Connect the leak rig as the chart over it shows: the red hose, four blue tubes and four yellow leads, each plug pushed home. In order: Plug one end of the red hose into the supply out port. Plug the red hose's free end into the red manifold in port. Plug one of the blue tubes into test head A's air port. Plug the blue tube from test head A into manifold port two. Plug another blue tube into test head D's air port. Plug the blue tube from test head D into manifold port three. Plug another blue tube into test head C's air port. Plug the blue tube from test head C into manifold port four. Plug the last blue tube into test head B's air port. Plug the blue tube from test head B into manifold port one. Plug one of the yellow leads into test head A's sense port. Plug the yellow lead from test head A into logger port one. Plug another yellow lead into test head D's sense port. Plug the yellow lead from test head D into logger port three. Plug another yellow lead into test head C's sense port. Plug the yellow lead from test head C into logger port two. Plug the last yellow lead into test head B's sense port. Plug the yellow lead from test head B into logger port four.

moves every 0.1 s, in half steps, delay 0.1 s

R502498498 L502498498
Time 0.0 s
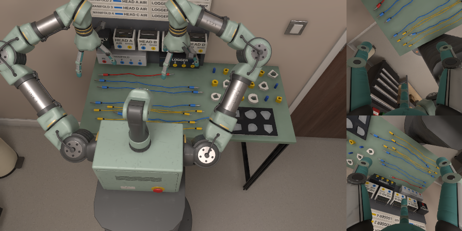C558 R510691431500600499400500504142t500418647i571541647m429541647e573657411 L429703440500600500600500498142t500582647i571459647m429459647e372667406

B499505500
B497517500
B495531499
B493542499
B492548499
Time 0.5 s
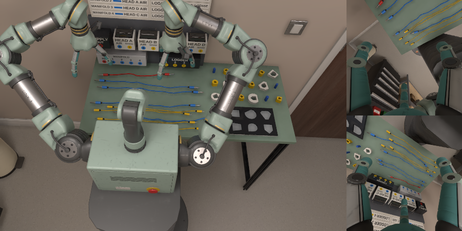C558 R506692430499600499400499504142t500418647i571541647m429541647e566657410 L425702439499600499600501498142t500582647i571459647m429459647e365667406

B493547499
B494539499
L516496500 B496525499
hold
hold
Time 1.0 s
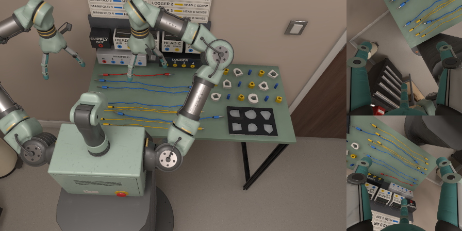C558 R479691427501600499400501504142t500418647i571541647m429541647e545657407 L399703436501600500600499498142t500582647i571459647m429459647e344667404

hold
hold
hold
hold
hold
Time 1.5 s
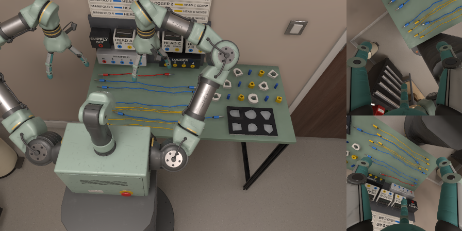C558 R484691427500600499400500504142t500418647i571541647m429541647e545657407 L403702436499600500600501497142t500582647i571459647m429459647e344667403

hold
hold
hold
hold
hold
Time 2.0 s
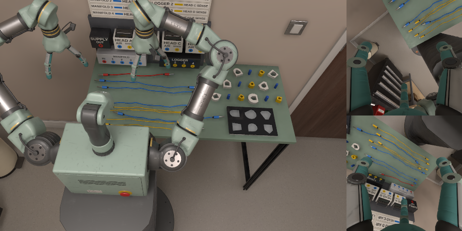C558 R483691427500600499400500504142t500418647i571541647m429541647e545657407 L402703436499600500600501497142t500582647i571459647m429459647e344667403

hold
hold
hold
hold
hold
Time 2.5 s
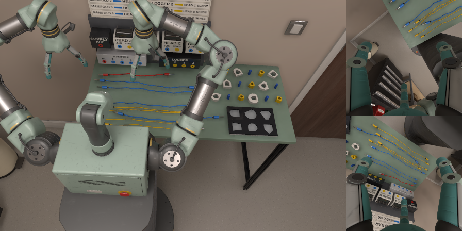C558 R482691427500600499400500504142t500418647i571541647m429541647e545657407 L402703436500600500600500497142t500582647i571459647m429459647e344667403

hold
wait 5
R502502498498496502500
R500506496496490504500
R498510496495484509500e509514507
R493516495493476513500e513516507
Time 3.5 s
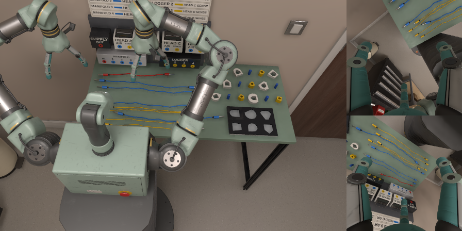C558 R482692427499600498400499502142t500418647i571541647m429541647e545658407 L402703436500600500600500497142t500582647i571459647m429459647e344667403

R491520495490470519500e519522506
R487524491488464523500e521528510
R485526490487460530500e525536511
R478526486488456536500e530542513
R474526483487454544500e533546510
